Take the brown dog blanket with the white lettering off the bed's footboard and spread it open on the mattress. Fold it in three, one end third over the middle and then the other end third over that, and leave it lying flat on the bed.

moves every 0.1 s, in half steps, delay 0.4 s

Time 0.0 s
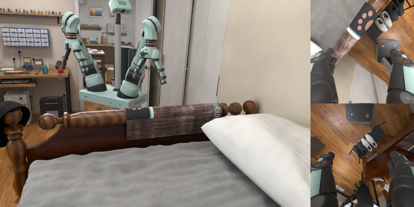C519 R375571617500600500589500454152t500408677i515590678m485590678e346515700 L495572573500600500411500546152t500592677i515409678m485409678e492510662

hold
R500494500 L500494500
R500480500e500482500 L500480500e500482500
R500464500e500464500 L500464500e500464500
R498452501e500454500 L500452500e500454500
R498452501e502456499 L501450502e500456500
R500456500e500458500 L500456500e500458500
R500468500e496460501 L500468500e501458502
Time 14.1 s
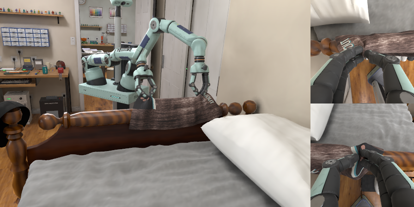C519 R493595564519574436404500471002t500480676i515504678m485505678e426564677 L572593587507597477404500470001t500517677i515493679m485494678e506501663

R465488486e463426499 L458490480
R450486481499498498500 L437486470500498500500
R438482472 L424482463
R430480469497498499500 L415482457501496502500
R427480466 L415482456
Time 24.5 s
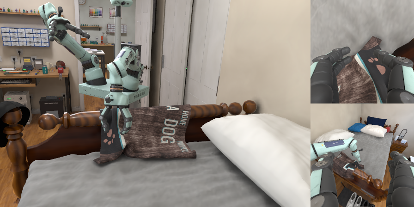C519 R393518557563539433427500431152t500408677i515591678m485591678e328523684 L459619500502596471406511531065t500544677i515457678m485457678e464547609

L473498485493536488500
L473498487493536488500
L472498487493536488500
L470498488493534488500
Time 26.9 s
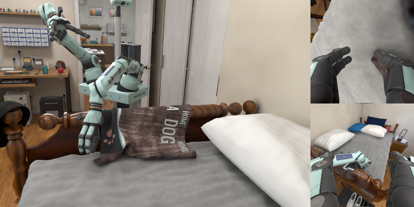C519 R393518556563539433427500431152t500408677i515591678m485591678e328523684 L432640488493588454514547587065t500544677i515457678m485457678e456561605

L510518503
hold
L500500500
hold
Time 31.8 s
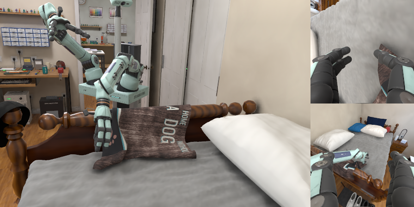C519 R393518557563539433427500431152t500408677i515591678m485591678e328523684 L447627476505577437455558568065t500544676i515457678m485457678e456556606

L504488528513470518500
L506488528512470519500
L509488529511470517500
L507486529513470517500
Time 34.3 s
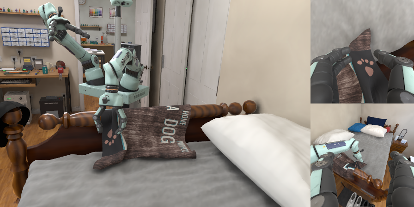C519 R393518556563539433427500431152t500408677i515591678m485591678e328523684 L453621501498596473402503517065t500544676i515457678m485457678e460548609

L502540499498534490500
L504540499499534492500
L504540500499532492500
L504542500500524494500
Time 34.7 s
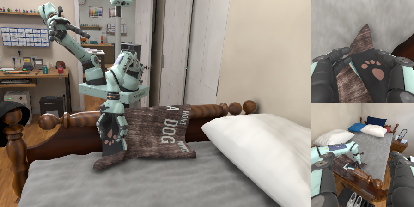C519 R393518556563539433427500431152t500408677i515591678m485591678e328523684 L454630501498596473410510542065t500544676i515457678m485457678e462551607

L500540500499516496500
L498542501499508498500
L501542502499504498500
L501540502
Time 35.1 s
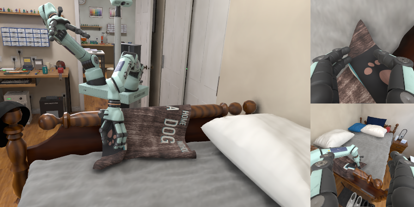C519 R393518556563539433427500431152t500408677i515591678m485591678e328523684 L455639501497596473424516563065t500544676i515457678m485457678e464554606

L499530498
L497516493498500501500
L492506486494500500500
L487504471487500501500
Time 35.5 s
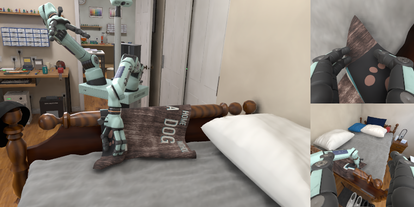C519 R393518557563539433427500431152t500408677i515591678m485591678e328523684 L455648501497596473429517569065t500544676i515457678m485457678e464558605

L478502455480502503500
R499500498 L475502445477502502500
L476504443475502501500
L479504444473500502500
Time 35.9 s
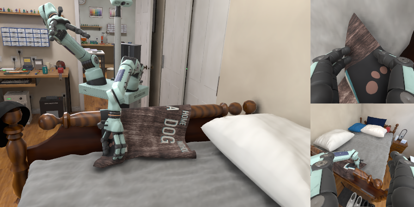C519 R393518557563539433427500431152t500408677i515591678m485591678e328523684 L455651499497596471430518569065t500544676i515457678m485457678e464561605

L484504442471500503500
L492504441469500503500t500501501
L499506442469498503500
L505506445468496501500
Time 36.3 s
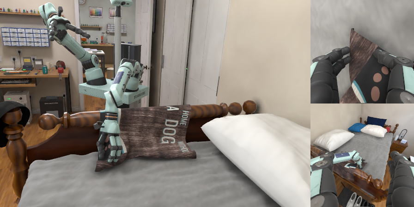C519 R393518557563539433427500431152t500408677i515591678m485591678e328523684 L450651489495591458430527567065t500544676i515457678m485457678e462565604

L506508448470498501500
L506510459477498500500
L505510473485498501500
L502510484491498499500
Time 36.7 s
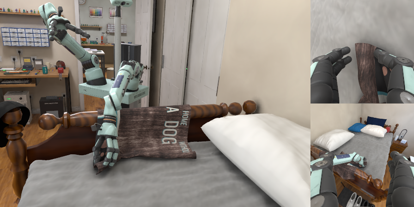C519 R393518557563539433427500431152t500408677i515591678m485591678e328523684 L448650478492581441430537560065t500544676i515457678m485457678e463569603

Lt500501501
hold
hold
hold
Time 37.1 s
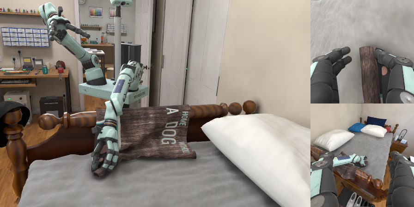C519 R393518557563539433427500431152t500408677i515591678m485591678e328523684 L449649470491571430428544554065t500544677i515457678m485457678e463573602

hold
Lt500502500
hold
L497510499
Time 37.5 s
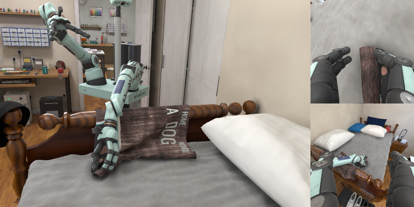C519 R393518557563539433427500431152t500408677i515591678m485591678e328523684 L449649469492570429428545553064t500544677i515457678m485457678e463573602

L490510502501500497500
L479510506504502499500
L464508512506504498500t500504501
L454506515506506498500t500506501
L451506517506506498500t500507501
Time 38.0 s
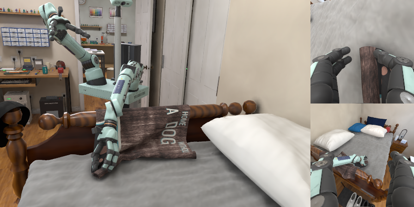C519 R394518557563539433427500431152t500408677i515591678m485591678e328523684 L449649469492570429428545553064t500543676i515457678m485457678e463573602

L458506514506504500500t500508501
L466506511506504500500
L479500508t500509501
L490492508t500509501
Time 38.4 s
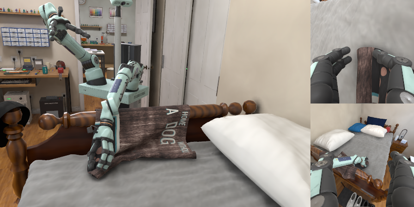C519 R393518557563539433427500431152t500408677i515591678m485591678e328523684 L442649471490572432430544557061t500541676i515457678m485457678e460572603

L499474509t500508501
L504450511
L516432515501494502500t500500499
L533428524507486506500t500496499
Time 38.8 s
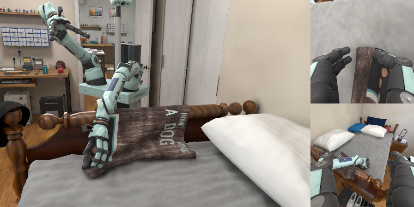C519 R393518557563539433427500431152t500408677i515591678m485591678e328523684 L437649473489574434432543560065t500544677i515457678m485457678e458571603

L547440527510478509500t500495499
R500500500 L556458524512474510500t500496500
L559472525513470512500
L561474524514470514500e521472509
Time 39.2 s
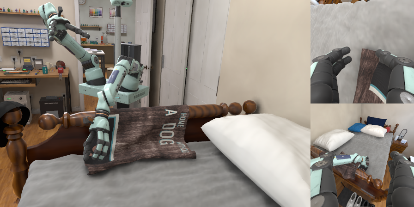C519 R393518557563539433427500431152t500408677i515591678m485591678e328523684 L439638476490575434430542558070t500550677i515457678m485457678e458560605

L559474525514470514500e523478509
L561474524513470512500e520482507
L560476522513470512500
L560472522513470512500
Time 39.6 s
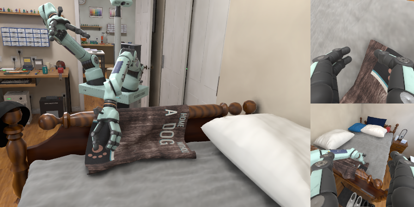C519 R393518556563539433427500431152t500408677i515591678m485591678e328523684 L451630482496579439416530545066t500545677i515457678m485457678e461549608

L559474525513470512500
L561474524513470512500
L560476522513470512500
L560476522513470512500
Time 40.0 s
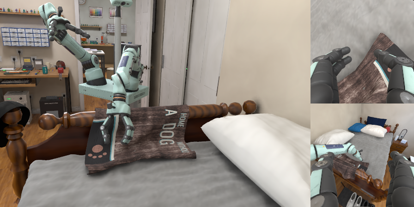C519 R393518557563539433427500431152t500408677i515591678m485591678e329523684 L464624487500585447406518528065t500545677i515457678m485457678e466544610

L553476522513472512500
L548478520511476511500
L535486514509482507500
L523492509506488504500
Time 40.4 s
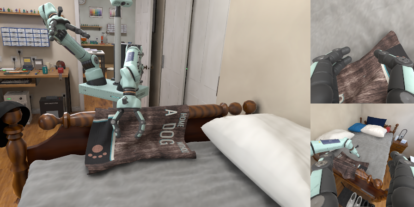C519 R393518557563539433427500431152t500408677i515591678m485591678e328523684 L477619492503589455401507507065t500545677i515457678m485457678e470543611

L512496504503494501500
L505496502
hold
hold
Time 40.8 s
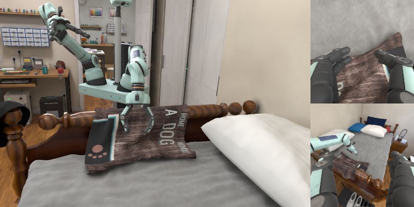C519 R393518557563539433427500431152t500408677i515591678m485591678e328523684 L486615496503592462400500491065t500545677i515457678m485457678e474544611

hold
L500510506503498501500
L501520513507496502500
L499538526513492501500
L499556537518488502500
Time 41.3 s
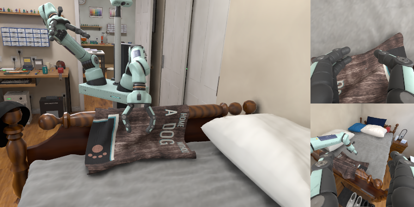C519 R393518557563539433427500431152t500408677i515591678m485591678e329523684 L487615496504593463401500490065t500545677i515457678m485457678e475545611

L497574548525486503500
L498582552527486503500
L498582552527484503500
L497574548525486503500
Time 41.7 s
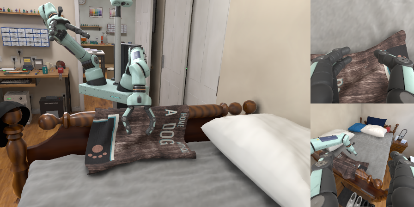C519 R393518557563539433427500431152t500408677i515591678m485591678e329523684 L487619499504594468401500486065t500545677i515457678m485457678e474546610

L498562533518490502500
L501552519511494502500
L501546508
L501542504503500501500
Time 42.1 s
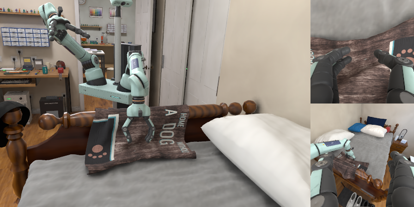C519 R393518556563539433427500431152t500408677i515591678m485591678e329523684 L487636510504599486403501476065t500545677i515457678m485457678e473553607

L498532501
L499522503503500501500
L495512515
L493504526503500501500
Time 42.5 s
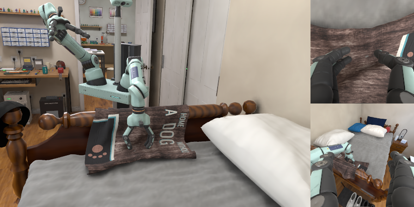C519 R393518556563539433427500431152t500408677i515591678m485591678e329523684 L487648515503600495404502471065t500545677i515457678m485457678e473561605

L487500544508500503500
L483500551512500504500
L483500551519500504500
L486498546523500504500m500500501
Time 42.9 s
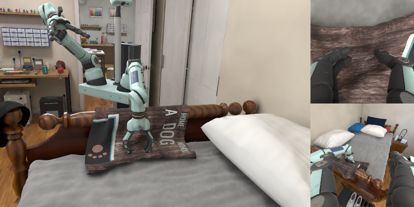C519 R393518556563539433427500431152t500408677i515591678m485591678e329523684 L486653516503600497404502471065t500545677i515457678m485457678e473563605

L487498539522500502500
L491500531520500501500
L494496519513500501500
L498492507i500500501
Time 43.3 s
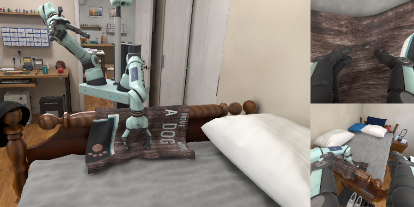C519 R393518557563539433427500431152t500408677i515591678m485591678e329523684 L483653526500600505404502471065t500545677i515457678m485457678e472555607

L504478499496500500500
L509460490489500498500
L516444485485500499500
L526438484485500499500
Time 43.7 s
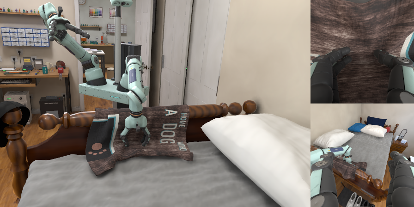C519 R393518557563539433427500431152t500408677i515591678m485591678e329523684 L481653533499598518404504471065t500545677i515457678m485457679e471559605

L549440481484500498500
L569442478486500497500
L583444477486500497500
L590444477486500497500
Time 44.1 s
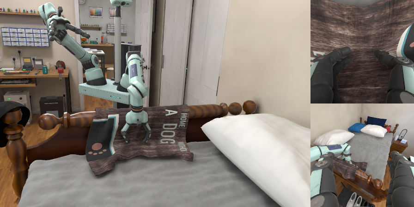C519 R393518557563539433427500431152t500408677i515591678m485591678e329523684 L483645531499599511404503471066t500545677i515457678m485457679e472551608

L590446478486500497500
L588446477486500497500
L578452479489500498500
L566460483489498498500
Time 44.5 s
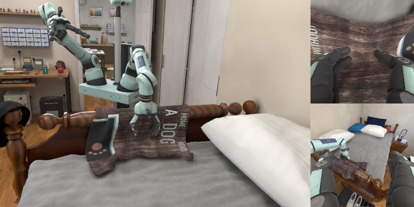C519 R393518557563539433427500431152t500408677i515591678m485591678e329523684 L496633527501600500404501471066t500545677i515457678m485457679e478544611

R500500500 L547474488
L529482493496500500500
L511492496
hold
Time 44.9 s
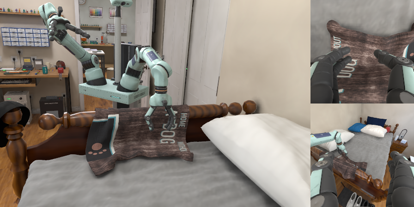C519 R393518557563539433427500431152t500408677i515591678m485591678e328523684 L515621522503600491404500471066t500545677i515457678m485457679e487545613

hold
hold
L505504496497498499500
L511510489493494498500
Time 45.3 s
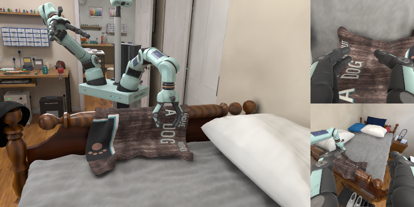C519 R393518557563539433427500431152t500408677i515591678m485591678e329523684 L522617520503599487404499471066t500545677i515457678m485457679e491547613

L522520479489488498500
L532528471485484499500
L541538463480480499500
L548542456476476498500
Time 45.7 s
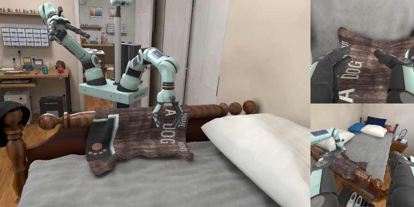C519 R393518557563539433427500431152t500408677i515591678m485591678e329523684 L522618519504599487405500470066t500545677i515457678m485457679e491547613

L551544453473474497500
L551544453473474497500
L551544455473474497500
L549544455473476497500
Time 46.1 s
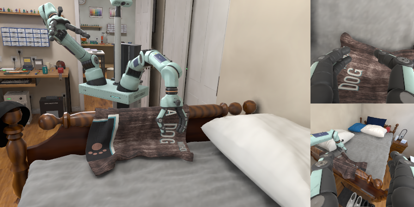C519 R393518557563539433427500431152t500408677i515591678m485591678e329523684 L529623513507597477409497460065t500545677i515457678m485457679e493549612

L543540462475478497500
L535538469480482497500
L523536481487488499500
L512538491493494498500
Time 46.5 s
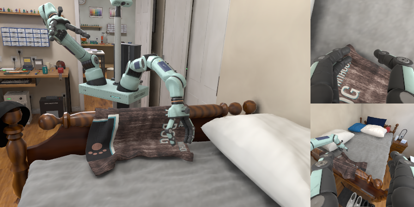C519 R393518557563539433427500431152t500408677i515591678m485591678e329523684 L539633503514592462418489444065t500545677i515457678m485457679e496557611

L503538497
L498536501500498500500
L499530503
L501524502
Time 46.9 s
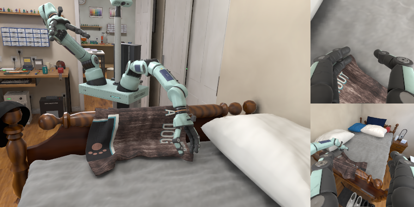C519 R393518557563539433427500431152t500408677i515591678m485591678e329523684 L547641497520586452425482436065t500545677i515457678m485457679e498564610

L510512498497500499500
L521504494494498496500
L539504489487498494500m500499500
L551504487485496493500
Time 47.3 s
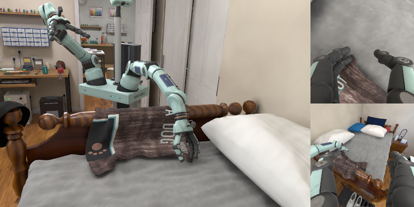C519 R393518557563539433427500431152t500408677i515591678m485591678e329523684 L547649497521585452426482435065t500545677i515457678m485457679e498568609

L559502486482494492500m500497500
L558504484479494491500m500496500
L559504486479496489500m500495500
L555502488479496489500m500494501
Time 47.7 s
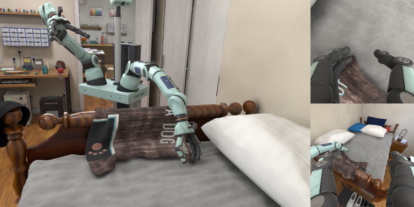C519 R393518557563539433427500431152t500408677i515591678m485591678e329523684 L551650495524582449427481435064t500545677i515457678m485459678e499570609

L543502490484496491500m500493501
L528504494490498495500
L514504497m500493502
L508504499497500499500
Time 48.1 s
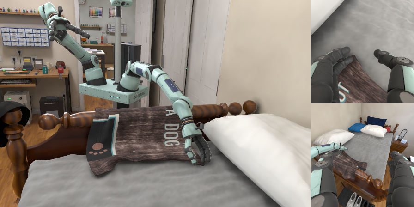C519 R393518557563539433427500431152t500408677i515591678m485591678e329523684 L563649492531573439428477435064t500545677i515457678m485461677e503573610

Lm500493502
hold
L503506501
hold
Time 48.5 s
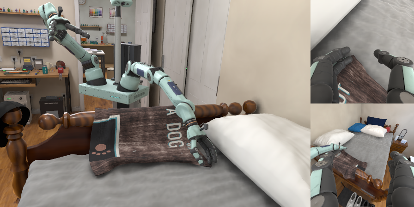C519 R393518557563539433427500431152t500408677i515591678m485591678e329523684 L569649490535567435428474435065t500545677i515457679m485458677e506576611

L503502501
L503492501
L500476500m500494500
L494450500502502499500
L475438501506508498500m500503499
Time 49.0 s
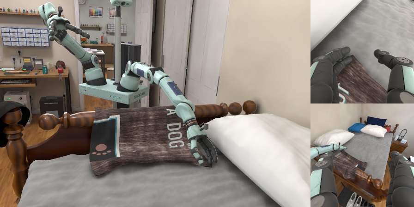C519 R393518557563539433427500431152t500408677i515591678m485591678e329523684 L569649490535567434428474435065t500545677i515457679m485457678e505576611

L442452501511518496500m500505500
L416474500518526495500m500505500
L406484500521530494500
R500500500 L406486501521530494500e477464500
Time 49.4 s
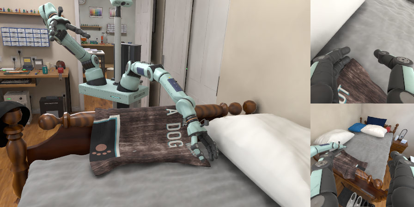C519 R394518556563539433427500431152t500408677i515591678m485591678e329523683 L569642490535567434427475436068t500545677i515457678m485452679e505571611

L406488501521530494500e477472500
L406488501521530494500e473480495
L406490500521530494500e469488492
L406490500521530494500e467496491
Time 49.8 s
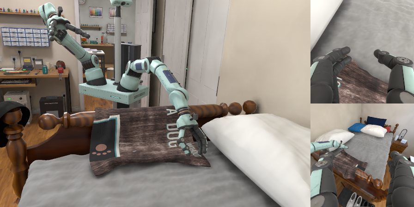C519 R393518556563539433427500431152t500408677i515591678m485591678e328523684 L551636490526574437415486449066t500545677i515457679m485456679e500559612

L406490500521530492500e466500489
L402490497518530491500
L398494490512532491500
L396500484505532492500
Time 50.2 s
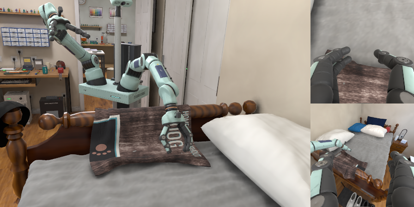C519 R393518557563539433427500431152t500408677i515591678m485591678e328523684 L531634491516582445406497467066t500545677i515457679m485457679e494554611

L398506479500532489500
L398508473495532487500
L399510470491534488500
L399510470489534489500
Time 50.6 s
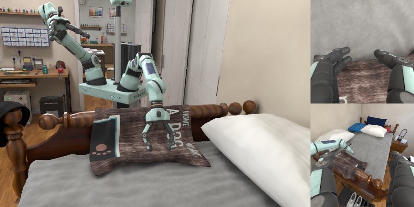C519 R393518557563539433427500431152t500408677i515591678m485591678e328522684 L510633489510586451401506490066t500545677i515457679m485457679e486554609

L401510471489532489500
L399510470489532487500
L401508469489532487500
L404512472489532489500
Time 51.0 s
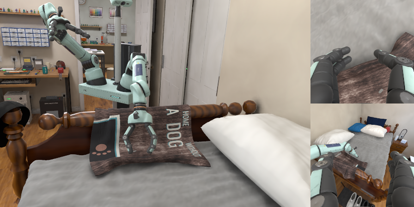C519 R393518557563539433427500431152t500408677i515591678m485591678e328522684 L488635483505584445402515514066t500545677i515457678m485457679e477554607

L421514477492526490500
L440522482493520494500
L461530487494514496500
L483538494
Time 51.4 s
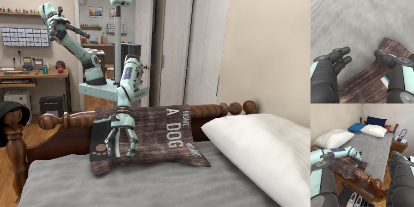C519 R393518557563539433427500431152t500408677i515591678m485591678e328522684 L466637477499579439410526535066t500545677i515457678m485457679e469558605

L493542498
L498540501
L500534500498500501500
L496524501498502501500
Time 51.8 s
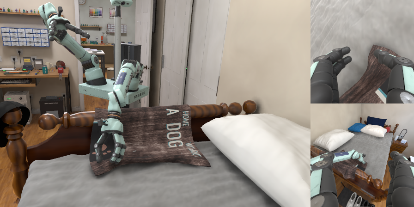C519 R393518557563539433427500431152t500408677i515591678m485591678e328522684 L454642473495577436417532546066t500545677i515457679m485457679e465565604

L488512502
L475506503500502500500
L458504501500506500500
L443504502500508500500t500504501
